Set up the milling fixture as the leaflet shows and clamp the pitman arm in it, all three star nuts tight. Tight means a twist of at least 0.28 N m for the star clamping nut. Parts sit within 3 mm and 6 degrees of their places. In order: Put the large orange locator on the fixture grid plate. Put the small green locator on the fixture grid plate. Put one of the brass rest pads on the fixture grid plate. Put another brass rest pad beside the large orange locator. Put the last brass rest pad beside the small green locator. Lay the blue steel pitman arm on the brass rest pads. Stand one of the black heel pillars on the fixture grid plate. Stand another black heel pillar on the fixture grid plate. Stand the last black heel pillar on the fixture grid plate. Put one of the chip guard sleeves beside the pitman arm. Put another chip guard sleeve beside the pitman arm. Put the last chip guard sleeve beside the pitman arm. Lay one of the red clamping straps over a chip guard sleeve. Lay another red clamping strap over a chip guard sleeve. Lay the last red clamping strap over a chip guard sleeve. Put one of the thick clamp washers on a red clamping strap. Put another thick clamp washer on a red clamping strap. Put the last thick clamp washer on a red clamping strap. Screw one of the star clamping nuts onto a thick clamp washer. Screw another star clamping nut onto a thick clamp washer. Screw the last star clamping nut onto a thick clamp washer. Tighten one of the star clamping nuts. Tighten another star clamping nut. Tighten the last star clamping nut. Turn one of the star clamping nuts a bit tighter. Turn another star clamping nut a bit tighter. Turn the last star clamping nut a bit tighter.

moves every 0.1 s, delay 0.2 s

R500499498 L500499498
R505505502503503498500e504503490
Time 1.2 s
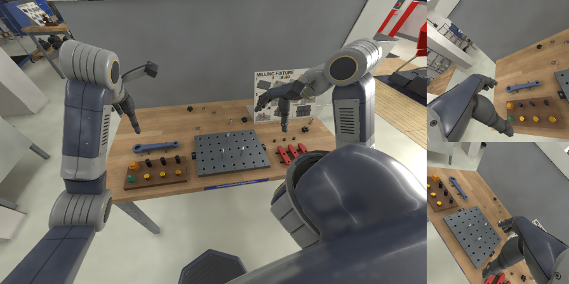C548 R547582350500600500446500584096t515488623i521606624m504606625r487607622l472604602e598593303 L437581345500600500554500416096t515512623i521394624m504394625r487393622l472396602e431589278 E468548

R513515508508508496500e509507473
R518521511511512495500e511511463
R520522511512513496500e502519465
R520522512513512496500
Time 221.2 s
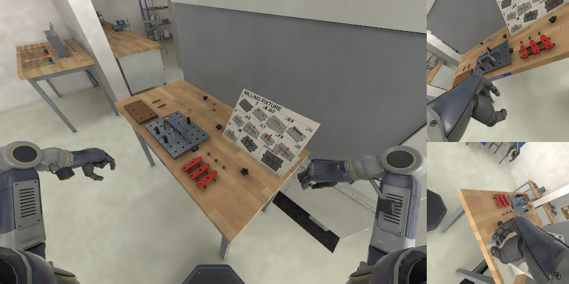C545 R585624320505598517404500528012t515533624i524560626m506560625r490543556l478542551e597622252 L401623330500600500458500409020t515478624i515429626m506457574r490460566l479461559e401617249 E500546

B517557451
B518560449
B518563447
B518565446
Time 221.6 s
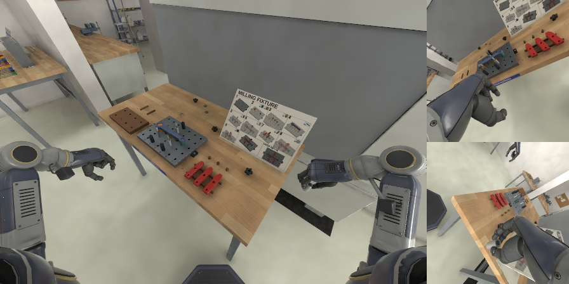C545 R585624320505598517404500528012t515533624i524560626m506560625r490543556l478542551e597622252 L402623330500600500458500409020t515478624i515429626m506457574r490460566l479461559e401617249 E500546

B519566444
B520567443
B521569441
B521570441
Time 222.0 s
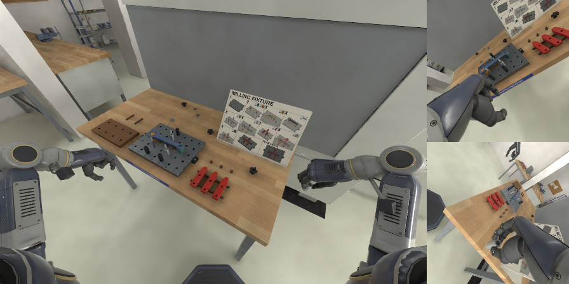C545 R585623320505598517404500528012t515533624i524560626m506560625r490543556l478542551e598622252 L402623330500600500458500409020t515478624i515429626m506457574r490460566l479461559e402617249 E500546

B521570440
B521571440
B521571440
B521571440
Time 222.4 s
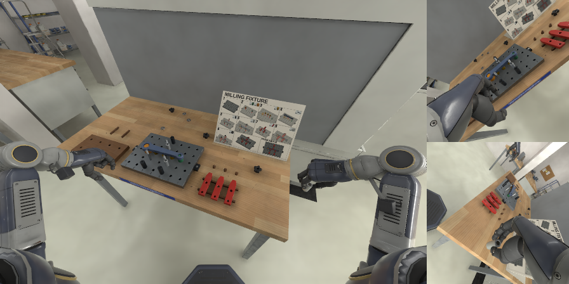C545 R585624320505598517404500528012t515533624i524560626m506560625r490543556l478542551e598622252 L402623330500600500458500409020t515478624i515429626m506457574r490460566l479461559e402617249 E500546

B521571440
B521570440
B521569441
Rt500510497i499493497m500497499 B520568442
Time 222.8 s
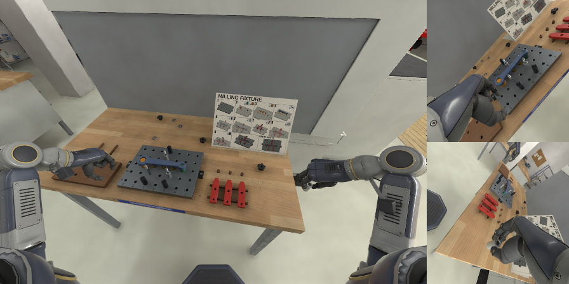C545 R585624320505598517404500528012t515533624i524560626m506560625r490543556l478542551e598622252 L402623330500600500458500409020t515478624i515429626m506457574r490460566l479461559e402617249 E500546

B519567443
B519565445
Rt502512496m500495498 B518564447
Rt502514496i498492498 B518562448
